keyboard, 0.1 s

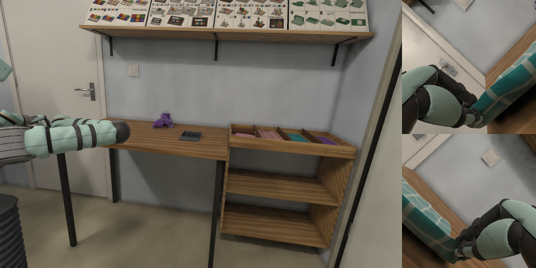R -577 304 1023, 9 78 61, 12 -62 77, 0, tips 13 33 106, 19 43 106, 3 42 106. L -828 306 1061, 9 79 61, -12 61 -78, 0, tips 12 -32 106, 18 -44 106, 4 -45 107. Base. Camera 1158, 2 27 96, 100 -6 0

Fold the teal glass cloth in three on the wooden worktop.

R> r2 w1 k1 L> d1 r2 w1 k1
